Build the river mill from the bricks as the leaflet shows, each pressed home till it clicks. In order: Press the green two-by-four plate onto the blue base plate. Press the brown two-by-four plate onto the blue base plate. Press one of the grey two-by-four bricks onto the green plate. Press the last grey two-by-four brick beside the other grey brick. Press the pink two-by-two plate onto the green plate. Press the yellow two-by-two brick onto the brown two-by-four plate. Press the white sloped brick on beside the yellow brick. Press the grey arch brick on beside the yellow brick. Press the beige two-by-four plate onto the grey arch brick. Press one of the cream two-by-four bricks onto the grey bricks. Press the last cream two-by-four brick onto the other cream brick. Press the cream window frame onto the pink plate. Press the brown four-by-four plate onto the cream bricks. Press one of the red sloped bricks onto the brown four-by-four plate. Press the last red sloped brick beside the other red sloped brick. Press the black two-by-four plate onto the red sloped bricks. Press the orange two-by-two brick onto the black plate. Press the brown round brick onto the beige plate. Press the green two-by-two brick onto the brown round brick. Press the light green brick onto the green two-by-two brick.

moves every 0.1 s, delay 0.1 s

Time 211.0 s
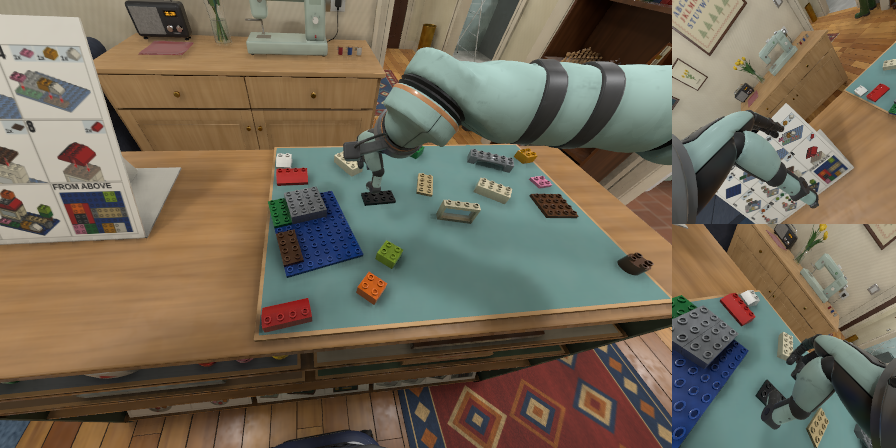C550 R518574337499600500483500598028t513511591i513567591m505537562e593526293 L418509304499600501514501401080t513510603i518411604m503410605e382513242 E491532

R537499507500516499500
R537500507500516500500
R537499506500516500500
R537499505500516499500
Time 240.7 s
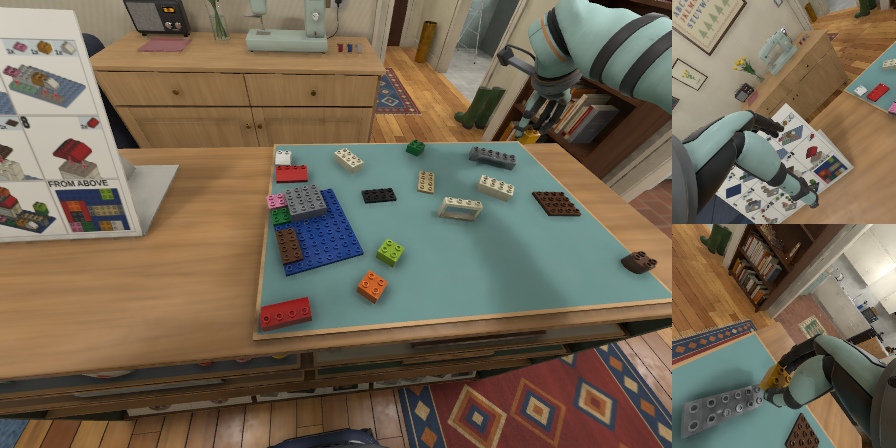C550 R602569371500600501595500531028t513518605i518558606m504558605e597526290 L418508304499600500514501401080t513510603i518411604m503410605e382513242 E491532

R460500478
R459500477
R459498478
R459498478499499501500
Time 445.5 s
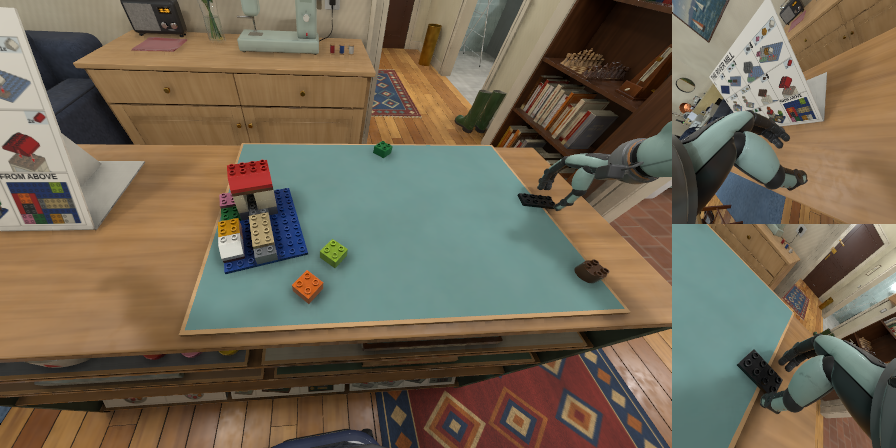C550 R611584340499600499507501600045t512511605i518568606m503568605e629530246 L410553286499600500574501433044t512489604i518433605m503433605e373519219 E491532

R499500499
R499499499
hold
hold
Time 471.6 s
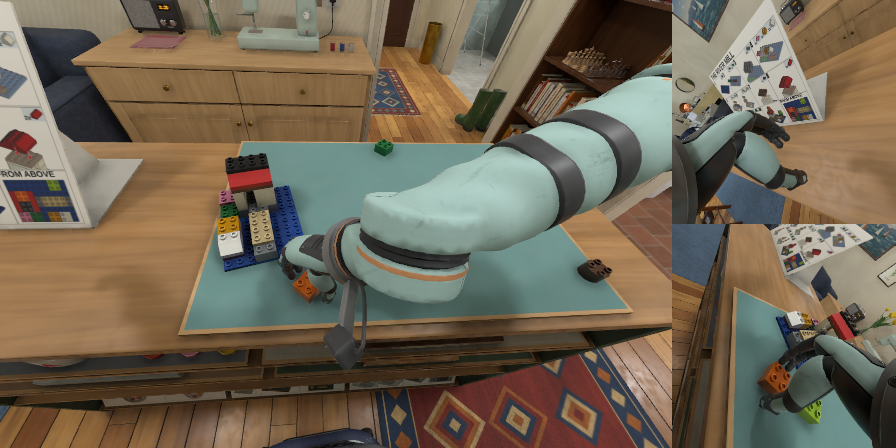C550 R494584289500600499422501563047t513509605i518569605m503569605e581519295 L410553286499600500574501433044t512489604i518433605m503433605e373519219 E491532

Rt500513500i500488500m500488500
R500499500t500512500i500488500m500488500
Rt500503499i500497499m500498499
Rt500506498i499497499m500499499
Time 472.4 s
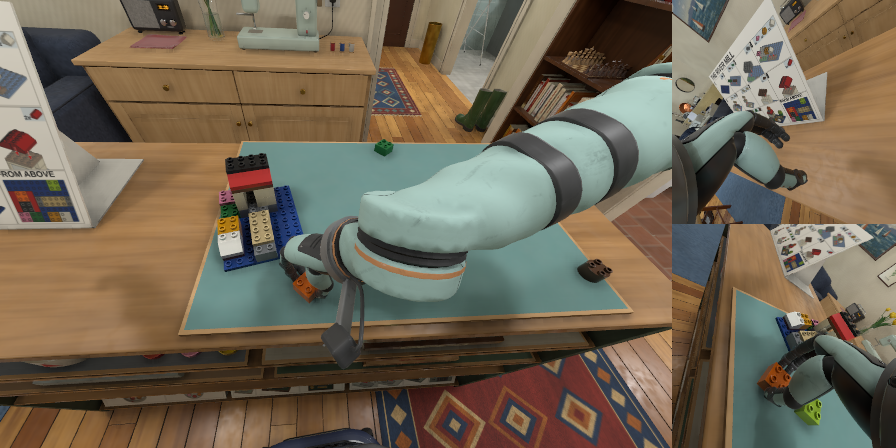C550 R494584290500600499422501563027t513520604i517559605m503559605e581519295 L410553286499600500574501433044t512489604i518433605m503433605e373519219 E491532

hold
hold
R501494499
R501488499
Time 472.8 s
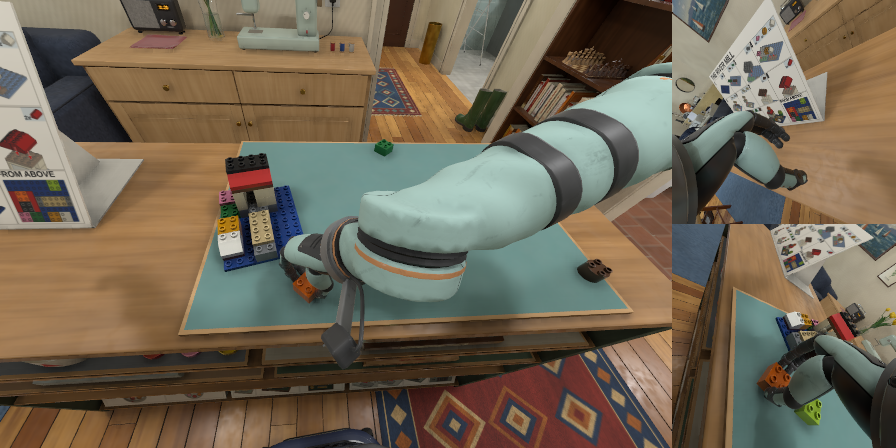C550 R494583290501600499422501563027t513519604i518559605m503559605e581519295 L410553286499600500574501433044t512489604i518433605m503433605e373519219 E491532

R500481501500501500500
R498476504500503500500
R496471510500507501500
R493468517500510500500
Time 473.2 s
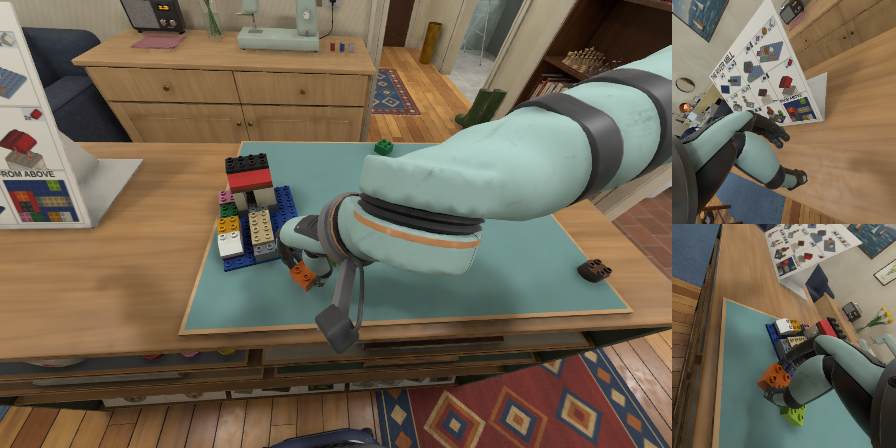C550 R493575291500600499425501566027t513520604i518559605m503559605e582515293 L410553286499600500574501433044t512489604i518433605m503433605e373519219 E491532

R490467521501511500500
R489469523501512500500
R486474528500514500500
R484478532500515500500
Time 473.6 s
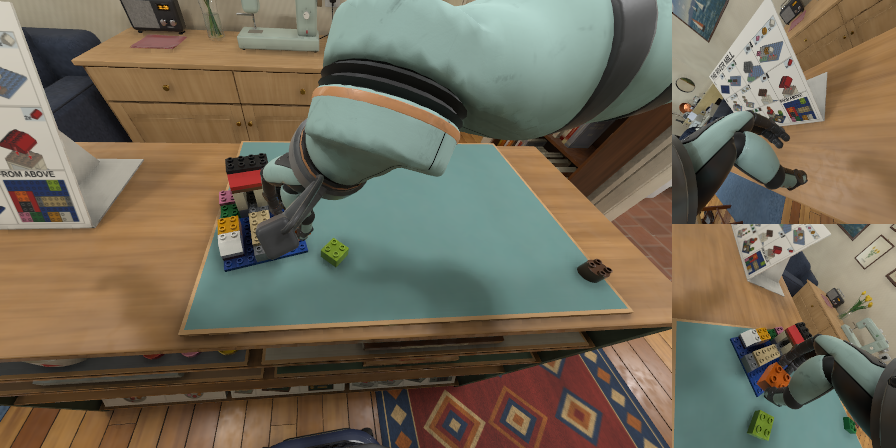C550 R488562301500600499437501578027t513520604i518559605m503559605e578509291 L410553286499600500574501433044t512489604i518433605m503433605e373519219 E491532

R483481532501515500500
R483484531501514501500
R483489531501512501500
R483493531502509500500
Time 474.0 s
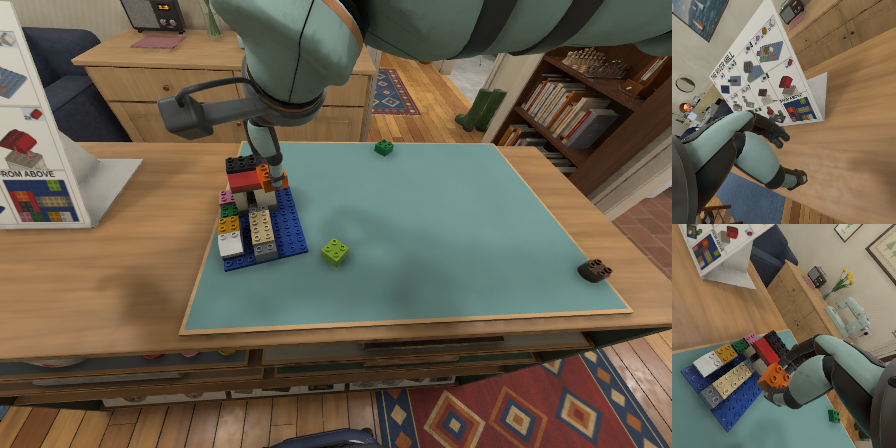C550 R480554316500600498456502590027t513520604i518559605m503559605e567505291 L410553286499600500574501433044t512489604i518433605m503433605e374519219 E491532

R485496530502507500500
R487498527501506500500
R489502521501504501500
R492506515501503501500
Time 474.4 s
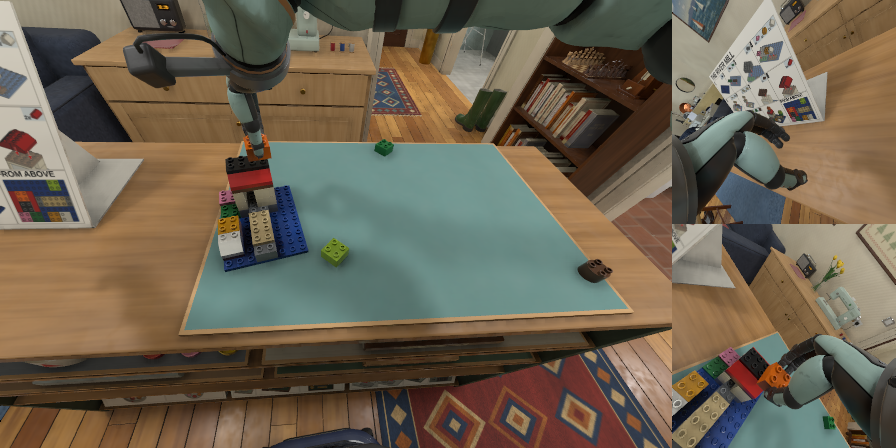C550 R473553328500600498465502594027t513520604i518559605m503559605e557506292 L410553286499600500574501433044t512489604i518433605m503433605e374519219 E491532

R497509508
R500509503
R501505500
hold
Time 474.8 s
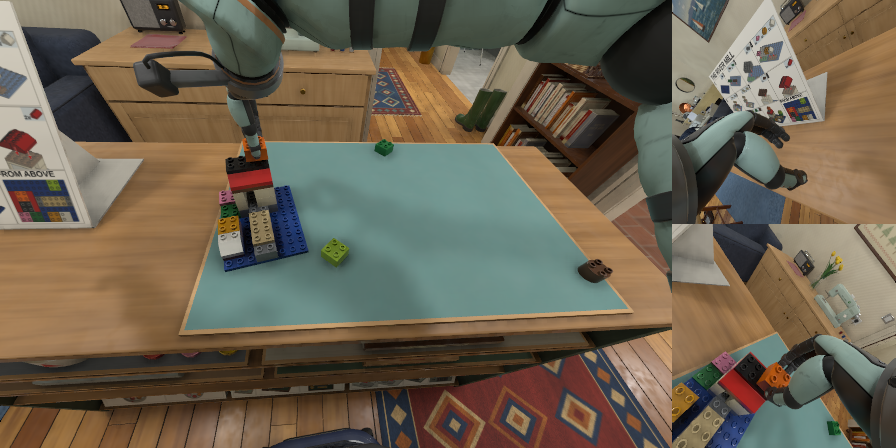C550 R472557332500600499467501594027t513520604i518559605m503559605e553509294 L410553286499600500574501433044t512489604i518433605m503433605e374519219 E491532

hold
hold
R501500499501500500500
R501502500t500513497m501495498
R501502500501501499500
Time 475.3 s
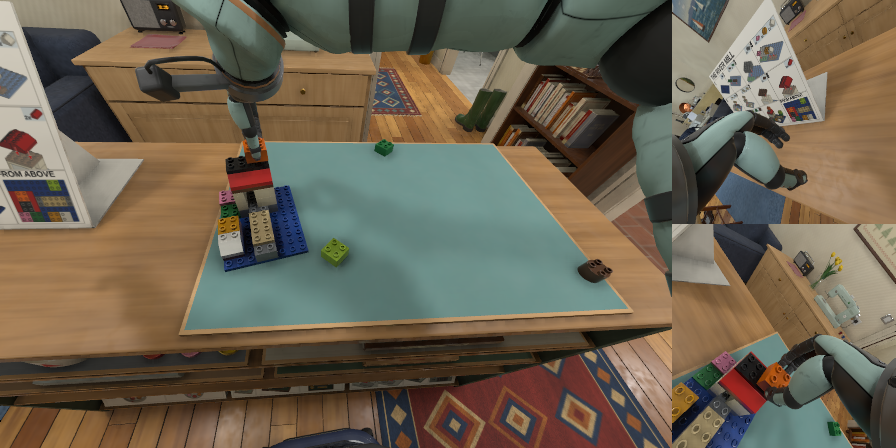C550 R472558332500600500467500594027t513520604i518559605m503559605e553509294 L410553286499600500574501433044t512489604i518433605m503433605e374519219 E491532

R501501499
R501501499501500500500
R501502499
hold
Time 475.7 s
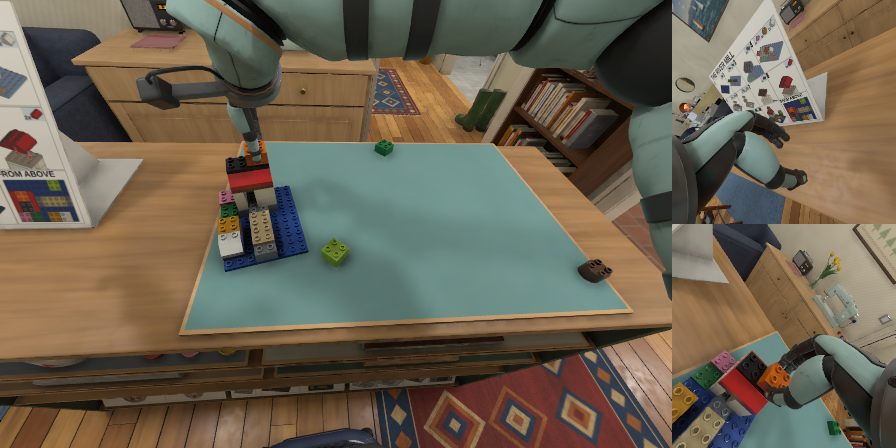C550 R471559332501600501468499595027t513519604i518559605m504559605e553509294 L410553286499600500574501433044t512489604i518433605m503433605e374519219 E491532

hold
R501502500
hold
hold
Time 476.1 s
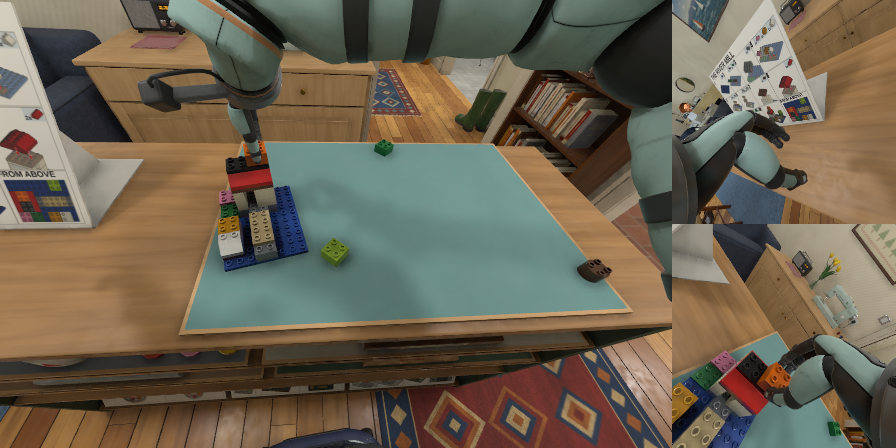C550 R471559332501600501468499595027t513519604i518559605m504559605e552509295 L410553286499600500574501433044t512489604i518433605m503433605e373519219 E491532

Rt501516496i500490498m500494499
R501502499t502525491i499484495m500491497
R502503499t502528490i499482494m500490497
R502505500t502529490i499481494
R501505500m500489497
R501506500
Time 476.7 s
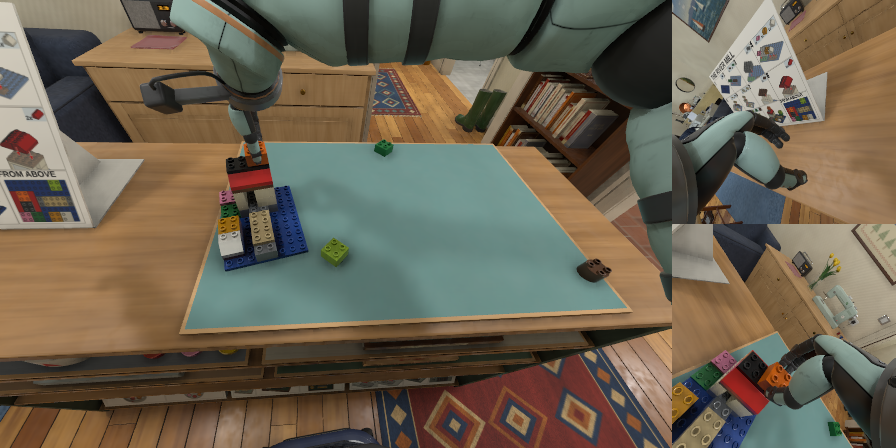C550 R471560332501600501468499595026t513520604i518558605m503558605e553510295 L410553286499600500574501433044t512489604i518433605m503433605e373519219 E491532

hold
R502505499
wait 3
R502502499t501515496i500490497m501495498
R502499499t499500500i500499500m500499500
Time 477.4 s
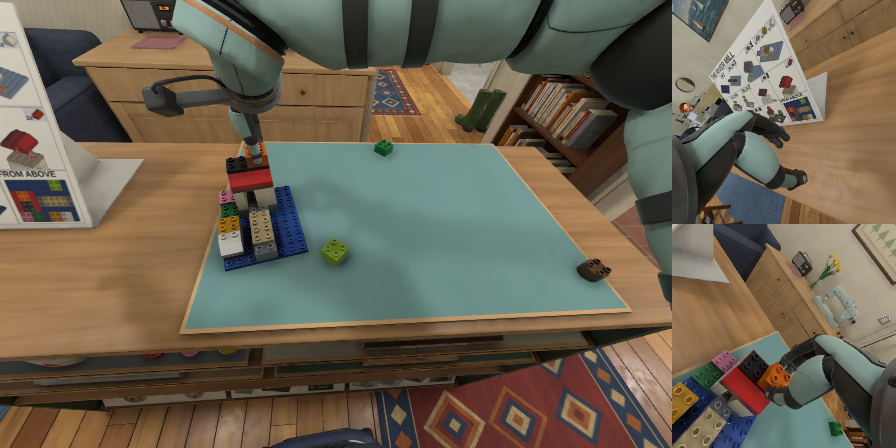C550 R471560332500600501468499595026t512520604i518558605m503558605e552510295 L410553286499600500574501433044t512489604i518433605m503433605e373519219 E491532

R502499499t500499500i500501500m500501500
R502498499t500499500i500502500m500501500
R502495499t500499500i500502500m500502500
R501491499t500498500i500503500m500503500
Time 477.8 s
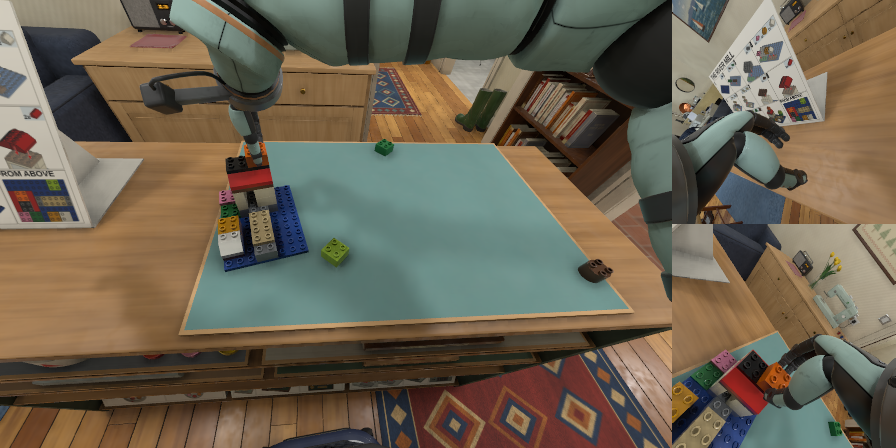C550 R472560332501600501468499595030t513518605i518560605m503560605e553510294 L410553286499600500574501433044t512489604i518433605m503433605e374519219 E491532

R501488499t500491500i500508500m500508500
R502487498t500491500i500508500m500509500
R501488498t500493500
R501491499t500498500
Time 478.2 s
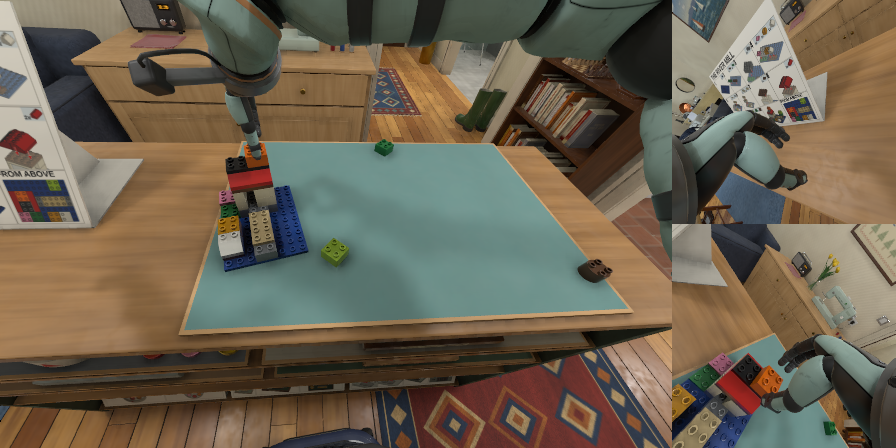C550 R472555332501600501468499595045t512510605i518568605m503568605e553508293 L410553286499600500574501433044t512489604i518433605m503433605e374519219 E491532

R501494499
hold
hold
hold
R506498499500502500500t500498500i500502500m500501500
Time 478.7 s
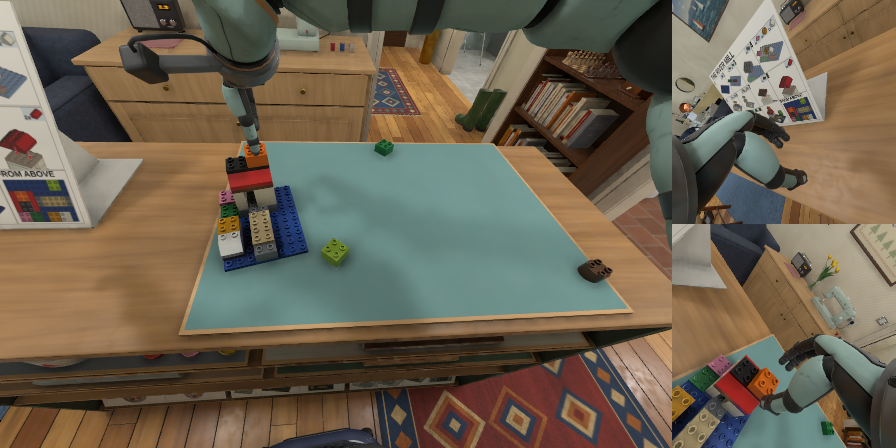C550 R472554332501600501468499595048t512509605i518569605m503570605e553507293 L410553286499600500574501433044t512489604i518433605m503433605e374519219 E491532

R513498498500503500500
R521497497500505501500
R528497496499508501500
R536499494498510500500
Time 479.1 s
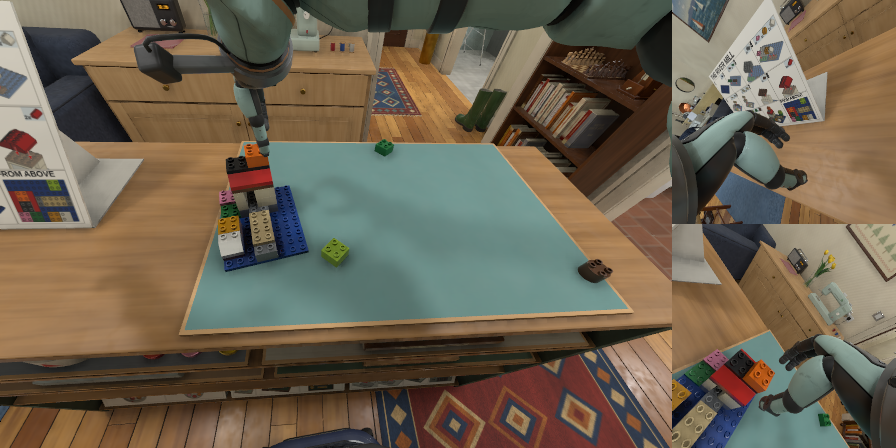C550 R476553331500600501472499596050t512508605i518571605m503570605e557506292 L410553286499600500574501433044t512489604i518433605m503433605e374519219 E491532

R541501492499512500500
R545503490500514500500
R546505489499515499500
R546506488499516499500
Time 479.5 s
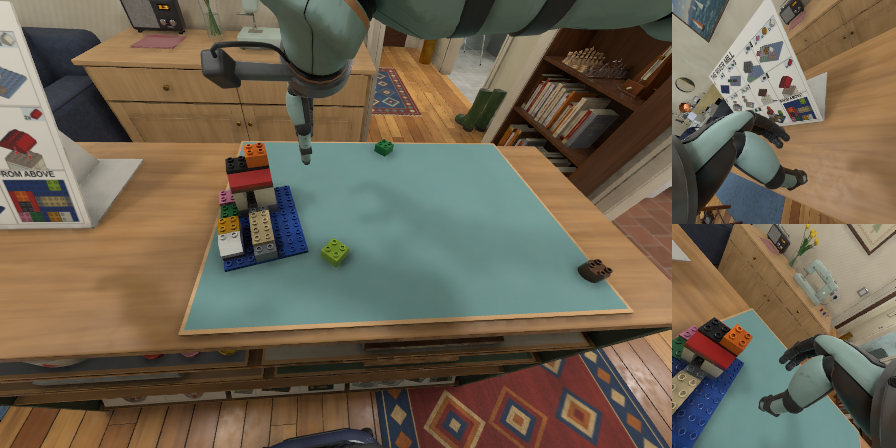C550 R493554328499600500490500599051t512507605i518571605m503571605e570503289 L410553286499600500574501433044t512489604i518433605m503433605e373519219 E491532

R546506487499516499500
R546506486500515499500
R546507486500515499500
R545506486499515499500
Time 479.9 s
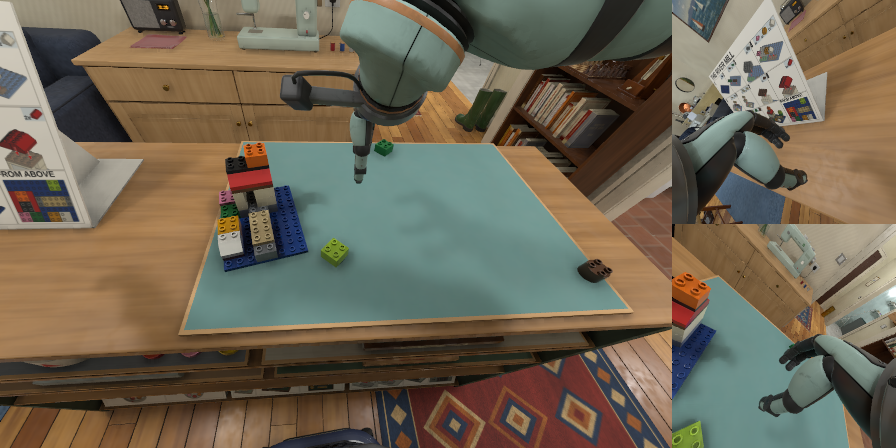C550 R513557323499600500513500599051t512507605i518571605m503571605e584502284 L410553286499600500574501433044t512489604i518433605m503433605e373519219 E491532

R545505487499516500500
R546506487499516499500
R546506488499515499500
R545507488499515499500
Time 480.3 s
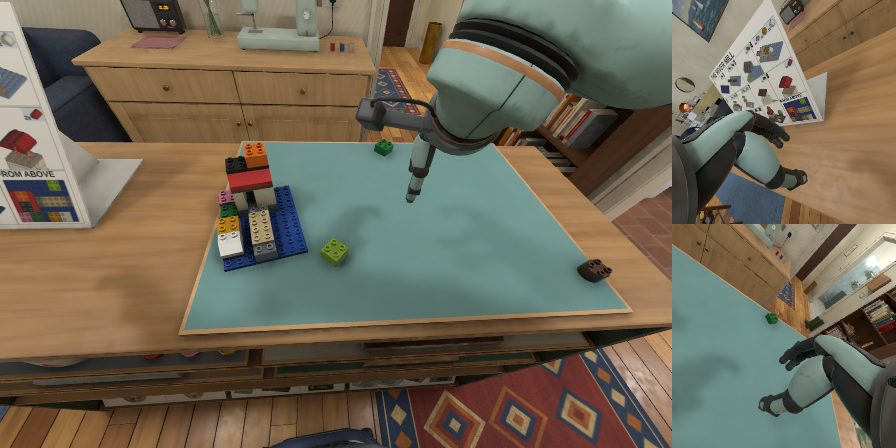C550 R532560318499600500535500594051t512507605i518571605m503571605e597504277 L410553286499600500574501433044t512489604i518433605m503433605e373519219 E491532

R544507488500515499500
R545507488500514499500
R545508488499514499500
R545509487499514499500
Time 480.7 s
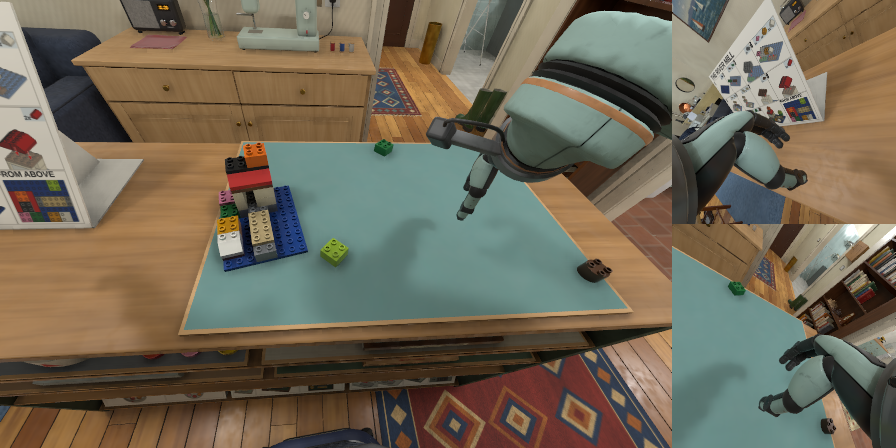C550 R552564313499600500555500584051t512507605i518571605m503571605e610509268 L410553286499600500574501433044t512489604i518433605m503433605e373519219 E491532

R546508487500514499500e525518475
R547507487500514499500
R547506486500514499500
R546507486499514499500
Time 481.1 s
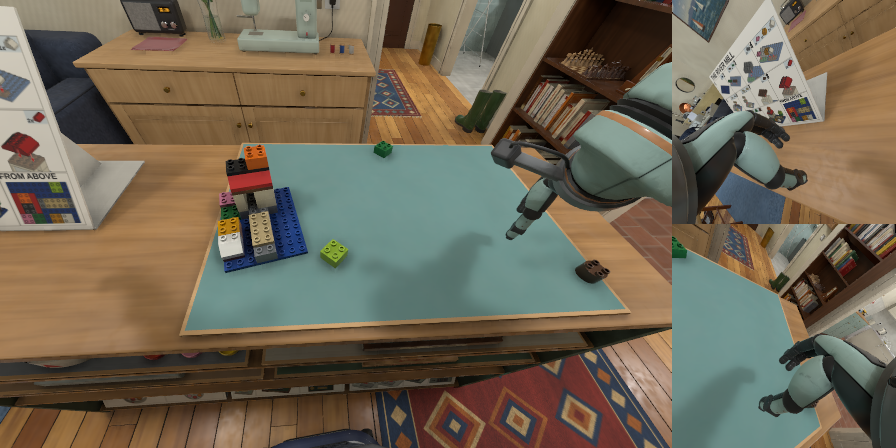C550 R571569308499600500571501571051t512507605i518571605m503571605e622519256 L410553286499600500574501433044t512489604i518433605m503433605e373519219 E491532

R545508488499514499500
R545508489500514499500e512522470
R544508488500514499500
R539509489500514499500e505506474
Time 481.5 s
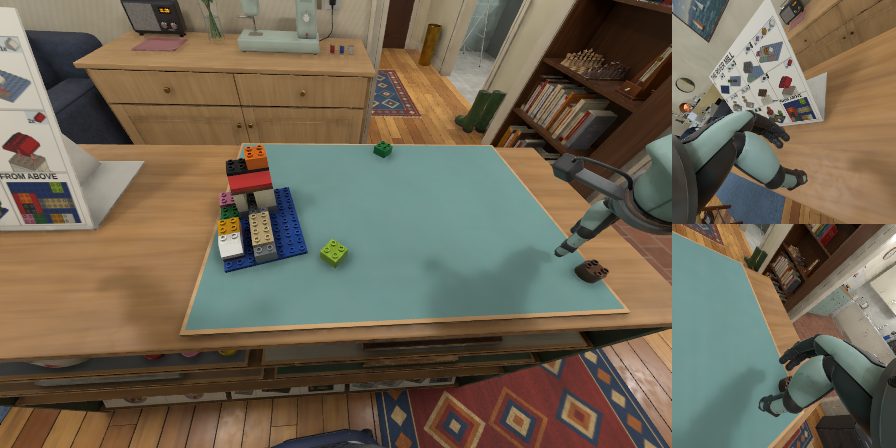C550 R591573303498600500584501554051t512507605i518571605m503571605e630532242 L410554286499600500574501433044t512489604i518433605m503433605e373519219 E491532

R532510491500512499500
R521514494499508499500e500497489
R511519497499505499500
R505517498
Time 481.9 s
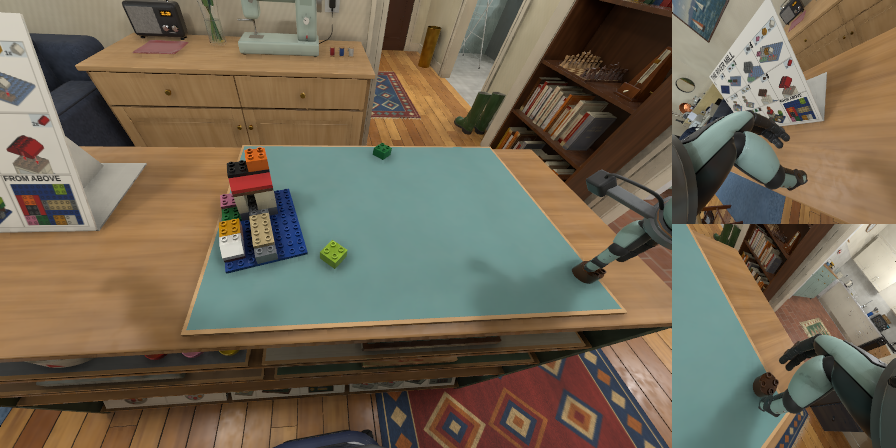C550 R604579300498600500592501539051t512507605i518571605m503571605e631535233 L410554287499600500574501433044t512489604i518433605m503433605e373519220 E491532

R501511499
R500505499e499495503
R500501499
hold
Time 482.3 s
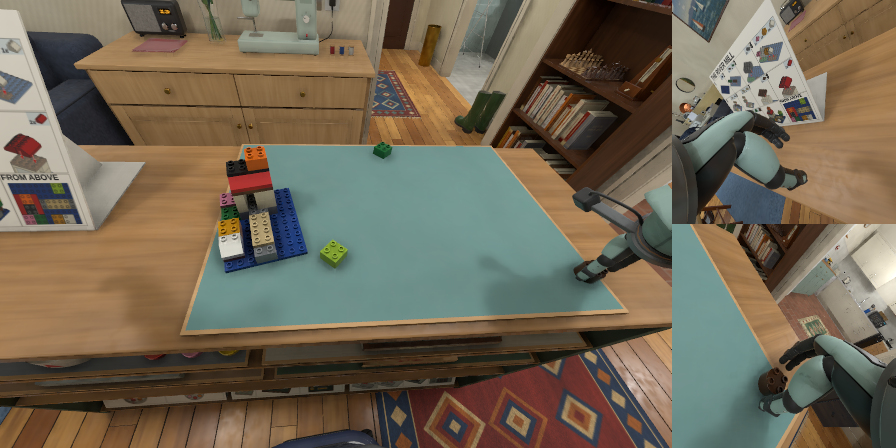C550 R606585300499600500593501538051t512507605i518571605m503571605e631534232 L410554287499600500574501433044t512489604i518433605m503433605e373519220 E491532

hold
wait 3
R499498499
hold
hold
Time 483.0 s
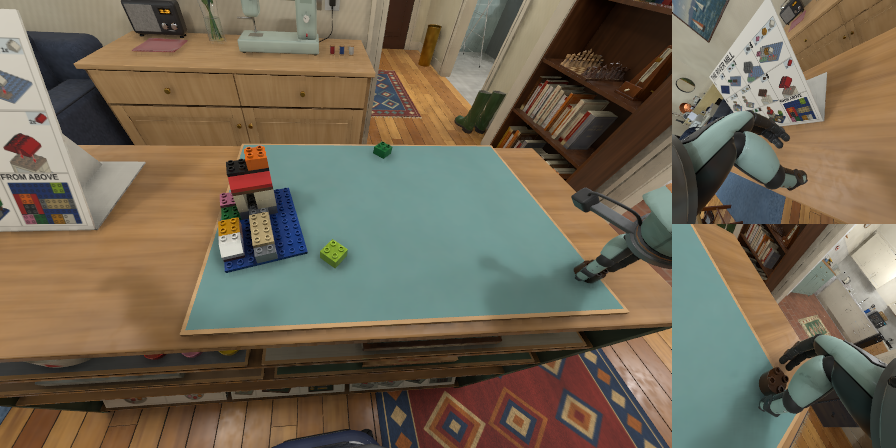C550 R605585300499600500593501538051t512507605i518571605m503571605e631533232 L410554287499600500574501433044t512489604i518433605m503433605e373519220 E491532

hold
R499500498
R498501498
hold
hold
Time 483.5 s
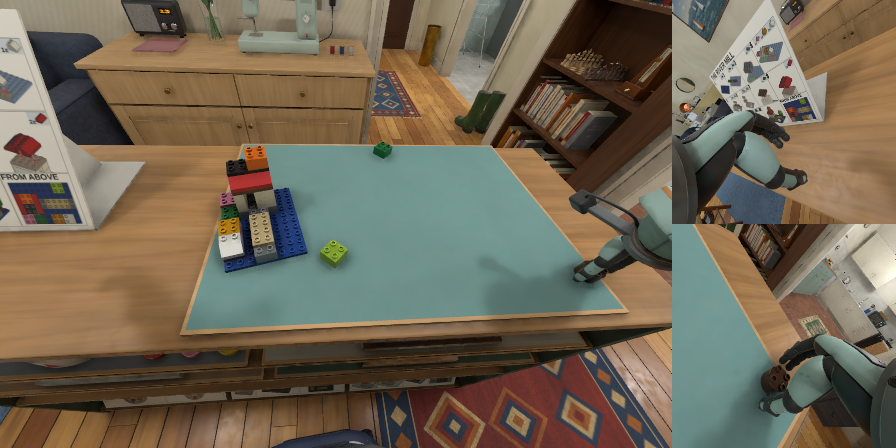C550 R605585299499600500593501538051t512507605i518571605m503571605e631533232 L410554287499600500574501433044t512489604i518433605m503433605e373519220 E491532

hold
Rt500506500i500494500m500494500
Rt500511500i500488500m500489500
Rt500512500i500488500m500488500
Rt500511500i500488500m500488500
Rt500510500i500495500m500495500
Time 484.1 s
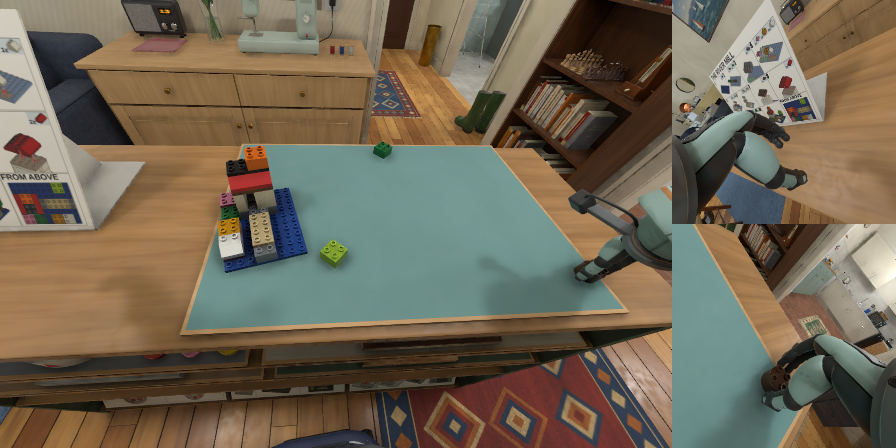C550 R605585299499600500593501538033t512516605i518561605m503562605e631533232 L410554287499600500574501433044t512489604i518433605m503433605e373519220 E491532

Rt500498500i500501500m500495500
Rt501504499i500497499m501499499
Rt501509497i499493498m501497498
Rt501513496i499492498
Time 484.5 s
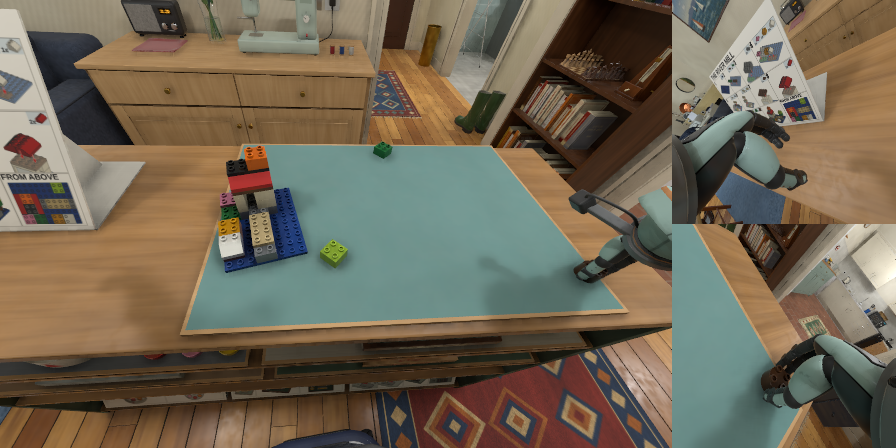C550 R605585299499600500593501538028t512517605i518559605m503557606e631533232 L410554287499600500574501433044t512489604i518433605m503433605e373519220 E491532

Rt501510498i499494499
Rt500510498i500493499m500496499
R500495499i500492498
R500491499t500511498i500492498
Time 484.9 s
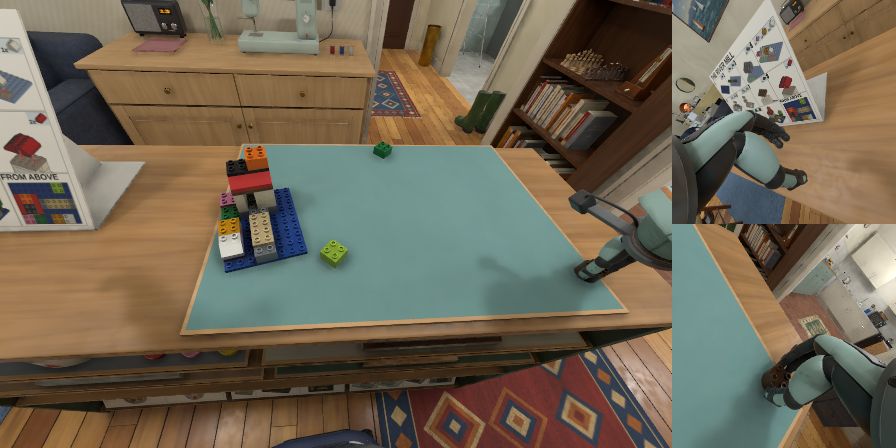C550 R605585299499600500593501538026t513519604i518558605m504557605e631533232 L410554287499600500574501433044t512489604i518433605m503433605e373519220 E491532

R499485500t501511498
R495478501
R487477503500498500500t501512497
R475480507500495500500t501513497i499492498
